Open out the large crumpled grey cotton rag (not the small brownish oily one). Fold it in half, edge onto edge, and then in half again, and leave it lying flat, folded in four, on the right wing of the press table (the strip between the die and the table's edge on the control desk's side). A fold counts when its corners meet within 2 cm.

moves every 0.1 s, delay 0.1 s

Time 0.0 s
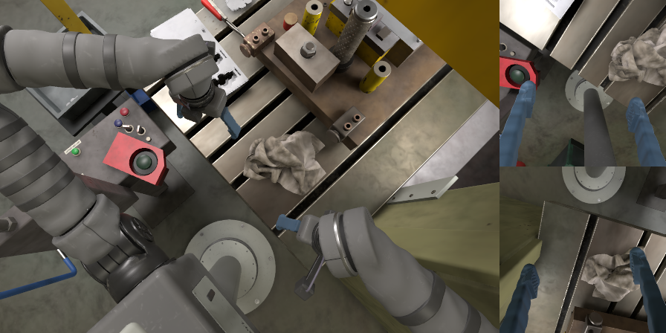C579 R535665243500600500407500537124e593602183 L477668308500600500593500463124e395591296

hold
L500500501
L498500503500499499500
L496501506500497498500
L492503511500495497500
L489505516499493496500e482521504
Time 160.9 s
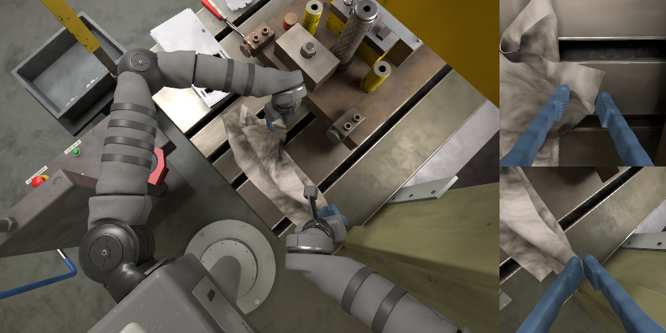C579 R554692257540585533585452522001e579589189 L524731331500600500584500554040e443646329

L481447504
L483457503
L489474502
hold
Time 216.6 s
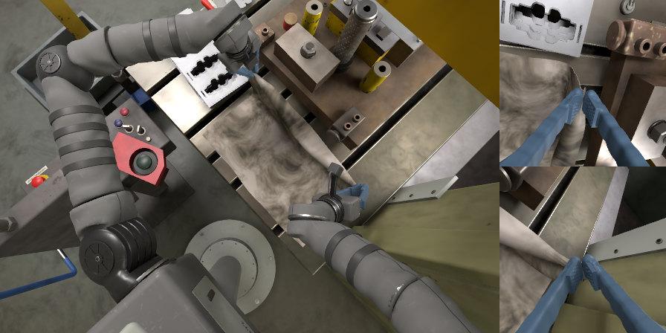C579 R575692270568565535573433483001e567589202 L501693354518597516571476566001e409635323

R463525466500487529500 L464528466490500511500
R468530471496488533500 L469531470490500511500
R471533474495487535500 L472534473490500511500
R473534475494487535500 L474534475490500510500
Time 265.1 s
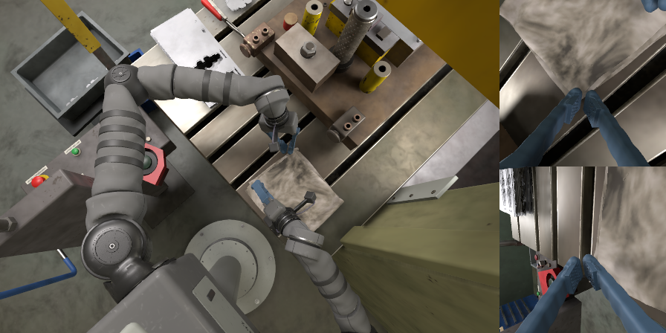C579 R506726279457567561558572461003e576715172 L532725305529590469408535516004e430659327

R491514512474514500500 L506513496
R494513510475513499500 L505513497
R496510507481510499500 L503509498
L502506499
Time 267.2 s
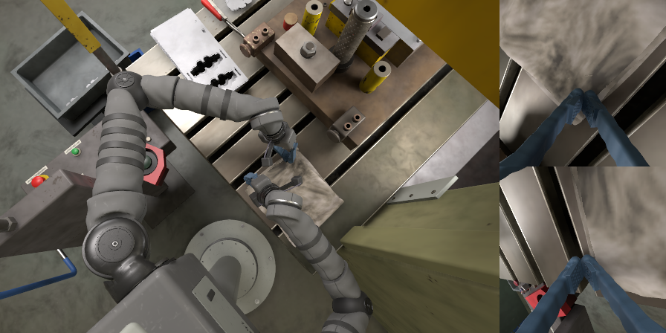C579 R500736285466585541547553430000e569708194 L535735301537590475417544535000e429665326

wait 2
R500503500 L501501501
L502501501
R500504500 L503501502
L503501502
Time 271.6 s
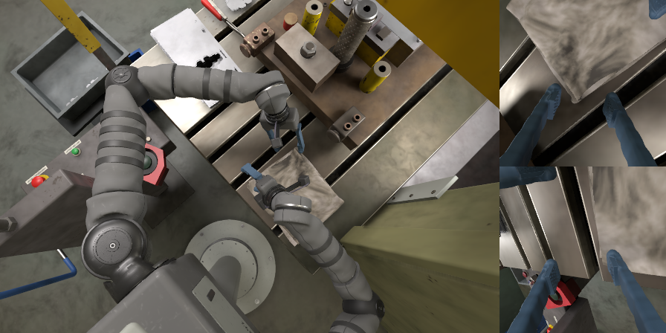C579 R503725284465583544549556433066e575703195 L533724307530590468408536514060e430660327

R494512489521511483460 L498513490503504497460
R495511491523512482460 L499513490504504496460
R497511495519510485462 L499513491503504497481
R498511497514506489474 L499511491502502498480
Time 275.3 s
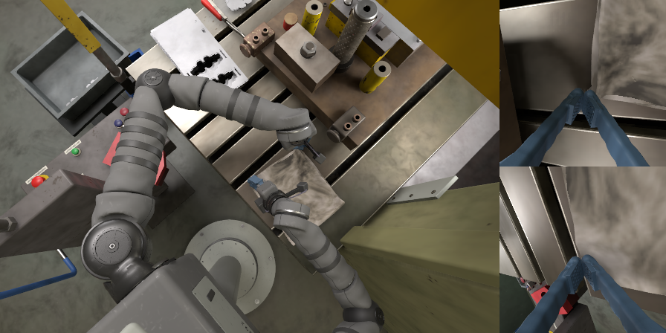C579 R503736283464581547545559433000e576707189 L545731312525596510419527447000e446663327

hold
hold
hold
hold
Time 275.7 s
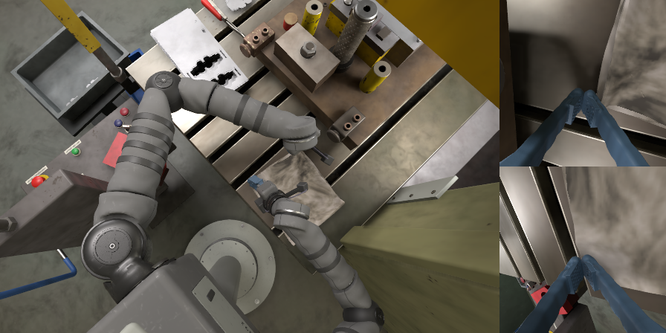C579 R503736283464581547545559433000e576707189 L547733312524596515425528440000e451664326

R500503499507504492500 L501504500
R500502498515507483500 L501509500
R499501497522510477500e479525488 L501513500
R498499497524511476500 L500513499
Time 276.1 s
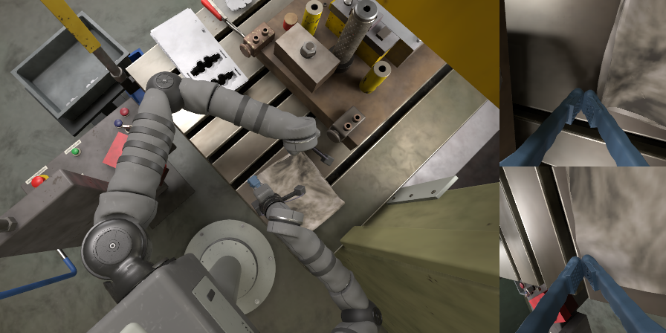C579 R503736283473579555548560436000e575708188 L547734312524596515425528440000e451665326

R498499497519509482500 L500510499
hold
R500501500505503495500
hold
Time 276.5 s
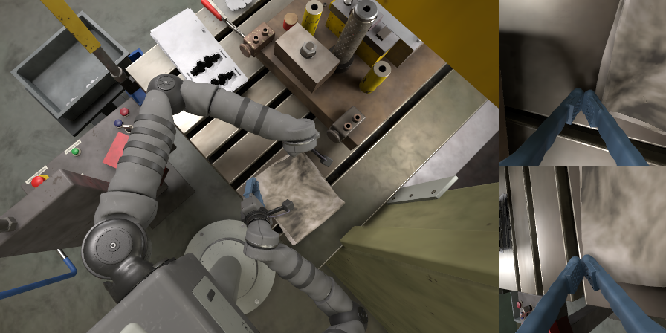C579 R503735282493570571554562444000e569715185 L547737312524596515425528440000e452666325

R502502502
R503502503
R505502504
R506502505
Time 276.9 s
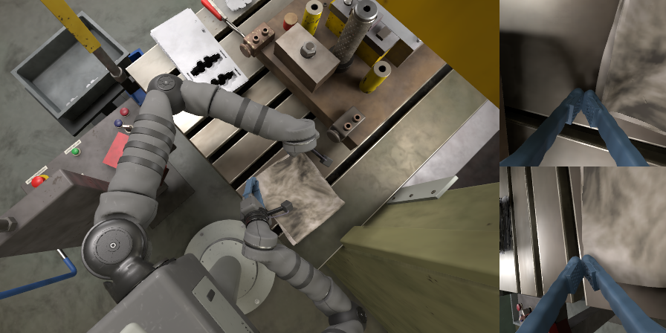C579 R503735283494570571555562444000e568715185 L547737312524596515425528440000e452666325

R505502504
hold
R502502502
hold
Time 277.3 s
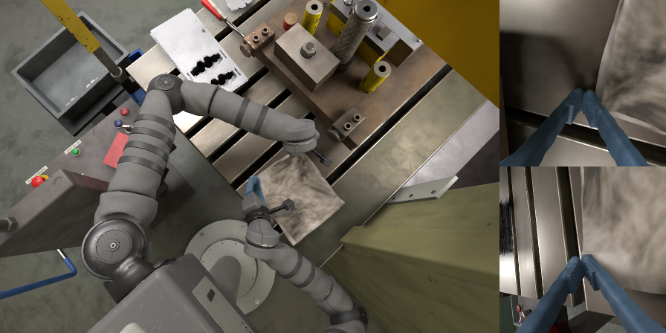C579 R504735284494570571554562444000e569715185 L547737312524596515425528440000e452666325

hold
hold
R502504501493496508500
R502505502486493515500
R503505503483491519500 L500498501498501499500
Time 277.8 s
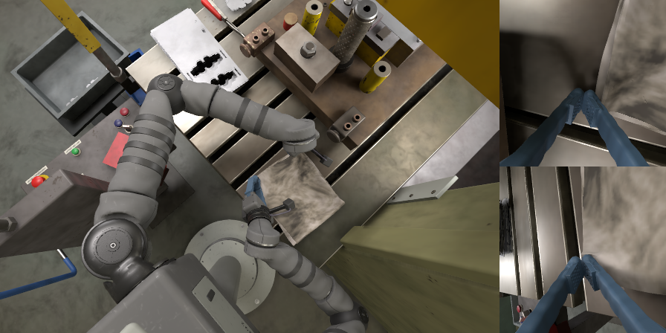C579 R505735284493571571554562443000e569714185 L547737312524596515425528440000e452666325

R502505503484492518500 L500494501495502498500e492495502
R502505502486493517500 L499489502494504498500e489494503
R501505502488494515500 L499486501492505497500e486494503
R501505501492495511500 L496487498490510495500
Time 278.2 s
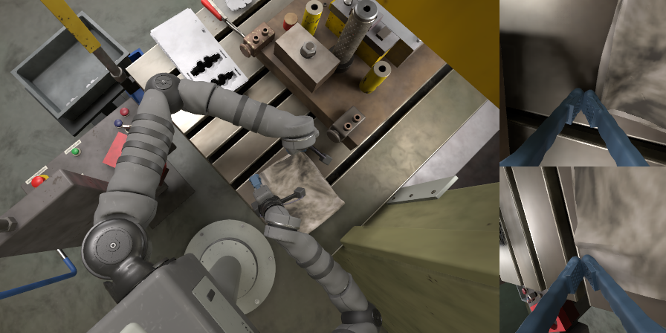C579 R505736284473578557547562438000e576708187 L547736312525596511424527440000e450665326

L493490495487515493500
L488493490485519491500
L484494487485522490500
R501504501499500500500 L482495484484522490500
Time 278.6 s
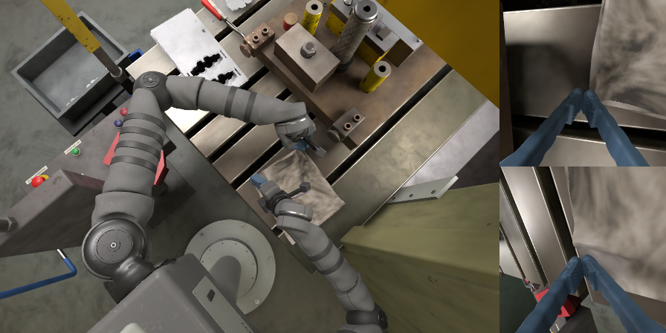C579 R505736285463578550544562436000e578706187 L545732311531595496418524448000e442665327

L482497483485522491500
L484502485488516493500
L487508487
L492511491
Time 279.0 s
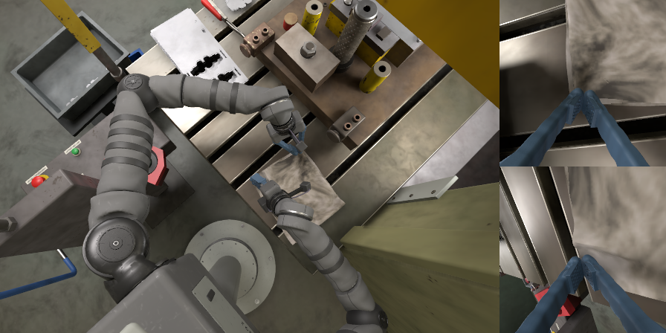C579 R505736285463578550544562435000e578706187 L540731306536589474411525463000e433668326

L495512495
L498510498
L499508500
hold
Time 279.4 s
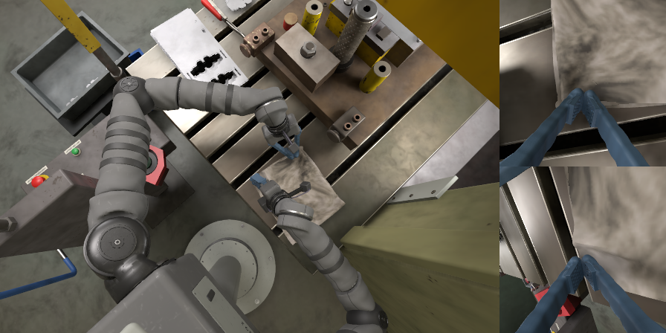C579 R505736285463578550544562435000e578706187 L537734304537588470410526466000e430669325

L501503501
L502501501
L503501502
L504501503
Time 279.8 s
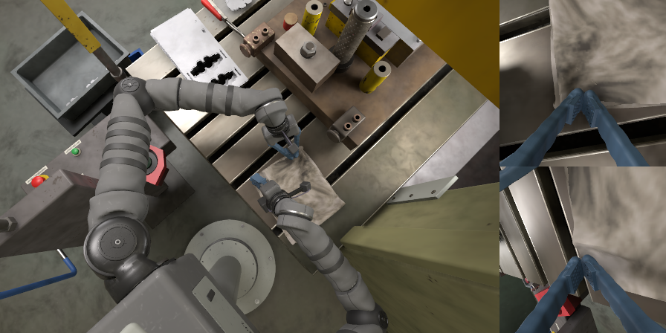C579 R505736285463578550544562435000e578706187 L537736304537588470410526466000e430670325

L505501504
L506501504
L506501505
L505501503
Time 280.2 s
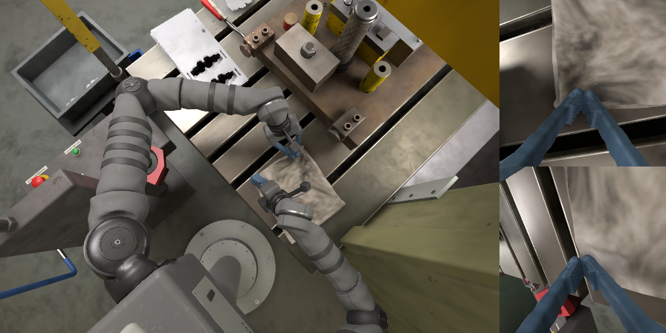C579 R505736285463578550544562435000e578706187 L539736305537588470410526466000e432670325

hold
hold
R500505500
hold
hold
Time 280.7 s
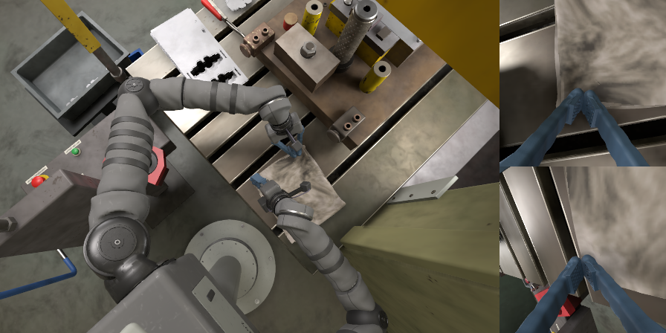C579 R505736285463578550544562435000e578706187 L540736305537588470410526466000e433670325

L500500501
L500495501
R500503500 L499489501501502500514
R500497500 L495482501504512498500
R499489501500500499540 L489478501508523496540
R500477500507501497540 L481474502510533495540
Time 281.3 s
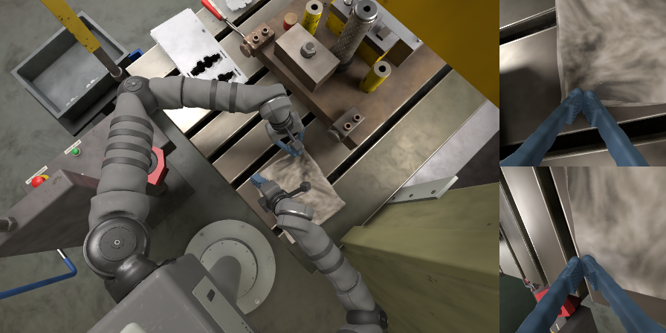C579 R505736285463578550544562435000e578706187 L540733306536588470409527468000e433669326

R500468499513501494540 L477474502511537494540
R501470498515502493540 L481479502509530495538
R501478498512502494540 L489487501506520496500
R501488498507501497540
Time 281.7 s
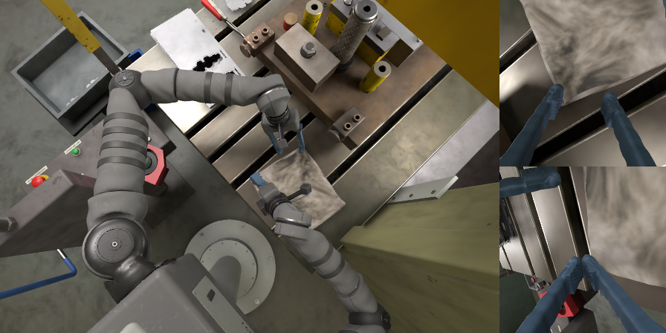C579 R505728285467575558547566441008e579705187 L534725307531590468406534504064e430663327

R501494499504501499540 L499497500501505499500
R501498500502500500532
hold
R500500500500500500500
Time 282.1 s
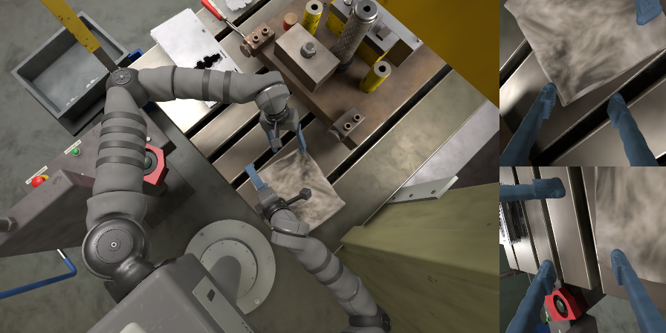C579 R506725284470572563548568445080e579706185 L533724307530590468408536514072e430662327

hold
hold
hold
R504492489502497501495 L492498499495490500500
R508483479504494502490e516498476 L485496498489480500497
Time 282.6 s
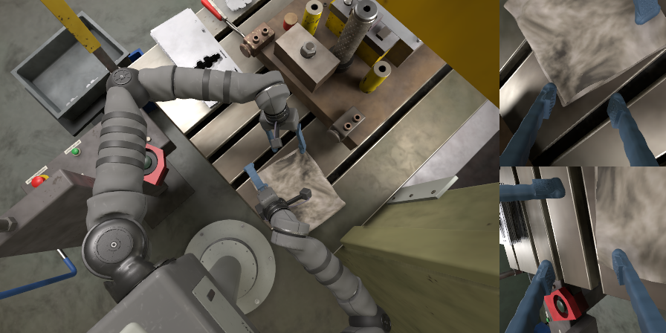C579 R506725284470572563548568445080e579706185 L533724307530590468408536514072e430662327

R511475470506492503500 L479496494485472499500
R512471467507491503485 L478496490482469499496
R511465464508489505500 L478499483480468500500
R510460463508487506491 L478500477478468501500
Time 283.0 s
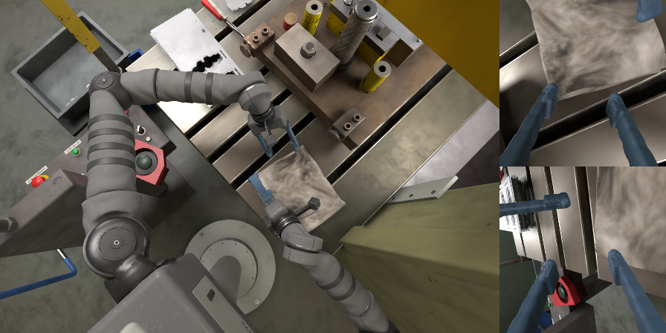C579 R509718275463567565550573453065e585704177 L527723305540584464408536482068e419663325

R508459465508486508500 L479503472476468501500
R506463471507487508500 L479505468476469501497
R503475480505490506500 L480507466477471501500
R502486489503494504500 L481509465479474502500
